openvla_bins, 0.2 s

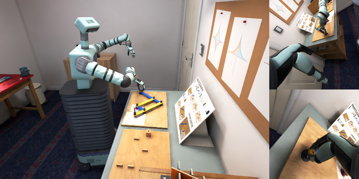R 60 5 1455, 4 88 47, 90 17 -40, 16, tips 13 24 104, 17 51 105, 3 54 105. L -41 -368 1698, 5 88 47, -57 -36 74, 81, tips 13 10 103, 18 -89 104, 3 -90 105. Base. Camera 734, -5 -88 -46

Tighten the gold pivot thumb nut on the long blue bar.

128 128 128 128 128 128 48 128 114 132 128 135 130 128 131 129 128 128 128 128 128 128 255 128 128 128 128 128 128 128 128 128 128 128 128
